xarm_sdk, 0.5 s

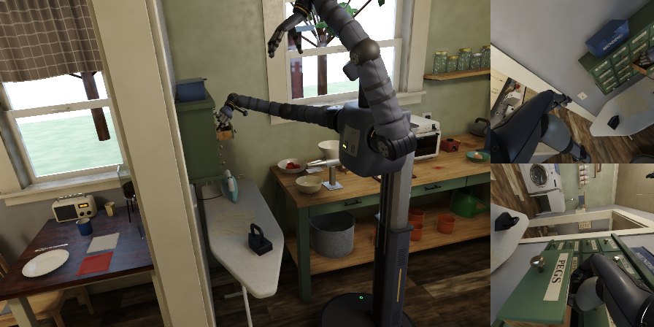R 628 -467 1383, 70 22 -68, -9 97 22, 12, tips 15 28 125, 15 66 126, 7 44 74, -10 40 66, -21 39 59. L 370 -50 1746, 0 0 -100, -100 0 0, 96, tips 15 12 123, 21 -106 124, 4 -106 125, -13 -107 122, -28 -104 102. Camera 763 1162 1794, -14 -92 -36, -98 19 -10
right.set_servo_cartesian([628.4, -466.5, 1383.1, 162.2, 44.2, 173.0])
right.set_gripper_position(109)
right.move_thumb(14.9, 27.7, 124.6)
right.move_index(14.9, 66.3, 125.6)
right.move_middle(6.7, 43.7, 73.5)
right.move_ring(-10.3, 40.4, 65.8)
right.move_little(-21.2, 39.2, 59.3)
left.set_servo_cartesian([370.3, -49.7, 1745.6, 180.0, -0.1, -89.9])
left.set_gripper_position(850)
left.move_thumb(15.0, 12.0, 123.1)
left.move_index(21.1, -105.7, 124.2)
left.move_middle(4.0, -106.2, 125.3)
left.move_ring(-12.5, -106.9, 121.5)
left.move_little(-28.1, -104.4, 102.2)

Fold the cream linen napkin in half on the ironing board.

right.set_servo_cartesian([627.2, -450.6, 1427.2, 162.2, 44.1, 173.0])
right.set_gripper_position(107)
right.move_thumb(15.1, 28.2, 124.1)
right.move_index(15.0, 65.6, 125.4)
right.move_middle(6.6, 43.5, 73.2)
right.move_little(-20.9, 39.2, 59.3)
left.set_servo_cartesian([370.0, -49.9, 1745.6, 180.0, -0.1, -90.0])
